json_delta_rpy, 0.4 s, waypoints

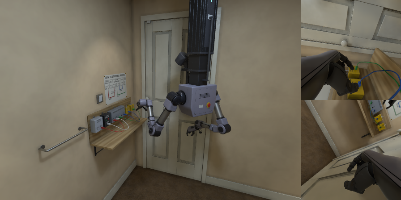R 300 -230 677, 38 -19 -90, 63 77 11, 15, tips 14 25 124, 22 67 126, 5 43 74, -11 40 66, -27 38 59. L 569 314 1017, 67 29 -68, -59 76 -26, 24, tips 15 -19 124, 23 -73 126, 5 -43 74, -11 -40 66, -27 -38 59. Base. Camera -990 1017 1532, 85 -47 -24, -49 -87 0

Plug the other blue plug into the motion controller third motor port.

{"done": true}
